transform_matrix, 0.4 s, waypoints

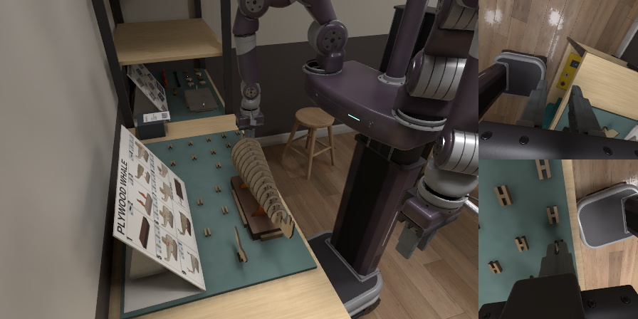R 287 -281 71, 1 -1 -100, -98 17 -1, 4. L 287 399 229, 1 -1 -100, 100 0 1, 32. Base. Camera 743 583 708, -35 -73 -59, -90 44 -1
right matrix: -0.174 -0.985 0.007 0.287 -0.985 0.174 -0.006 -0.281 0.005 -0.008 -1.000 0.071; gripper: 0.004
left matrix: 0.000 1.000 0.006 0.287 1.000 0.000 -0.006 0.399 -0.006 0.006 -1.000 0.229; gripper: 0.032
base: 0.000 0.000 0.000

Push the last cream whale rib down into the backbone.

right matrix: 0.242 -0.970 0.003 0.317 -0.970 -0.242 -0.003 -0.197 0.004 -0.002 -1.000 0.206; gripper: 0.000
left matrix: 0.000 1.000 0.006 0.287 1.000 0.000 -0.007 0.399 -0.007 0.006 -1.000 0.229
